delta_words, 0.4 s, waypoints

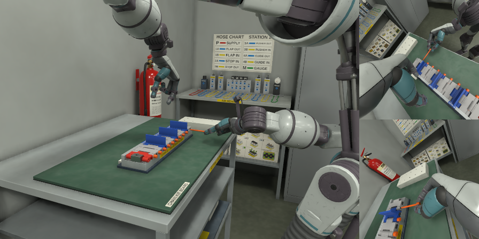R 138 365 1184, -85 42 30, 43 25 87, 0, tips 21 44 152, 24 71 155, 9 56 79. L -69 207 1150, -29 91 -28, -65 -41 -65, 46, tips 21 -13 154, 21 -103 155, 8 -55 93. Base. Camera 424, 0 25 97, 100 -2 0

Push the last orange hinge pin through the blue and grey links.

R left 21 down 1 away 8 tipaway 0t502509497i501492497m500500500 L down 1 open 1t500500500i500500500m500500500 B500500500
